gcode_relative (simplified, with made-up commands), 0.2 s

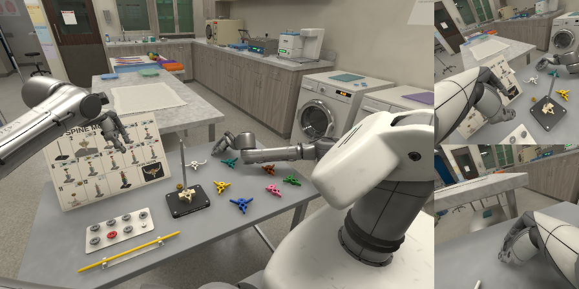R 826 -226 776, 44 58 -68, 79 -61 -1, 14, tips 15 29 134, 16 73 135, 7 47 80, -11 44 71. L 628 215 1063, -13 -32 -94, -93 38 0, 21, tips 14 -25 134, 17 -76 136, 7 -47 81, -11 -43 71. Base. Camera 7 287 1394, 72 -47 -51, -55 -84 0

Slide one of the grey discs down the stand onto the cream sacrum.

T1 G91 G1 X0.0 Y0.0 Z0.0 A0.0 B0.0 C0.0 S0.0
T1 M100 (thumb) -0.3 1.6 -0.8
T1 M100 (index) 0.0 -1.0 -0.1
T1 M100 (middle) 0.0 0.0 -1.0
T1 M100 (ring) 0.0 0.0 -1.0
T2 G91 G1 X0.0 Y0.0 Z0.0 A0.0 B0.0 C0.0 S20.5
